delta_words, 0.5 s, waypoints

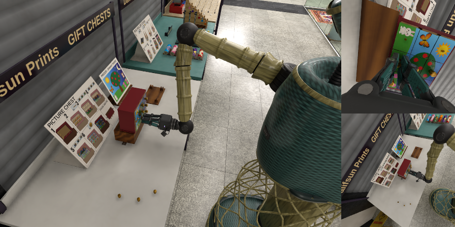R -95 878 945, -97 0 23, 0 -100 0, 9. Base. Camera 987, 3 66 75, 100 -5 0

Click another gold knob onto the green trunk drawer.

R right 5 down 1 near 1 tipaway 0 close 9 B500500500
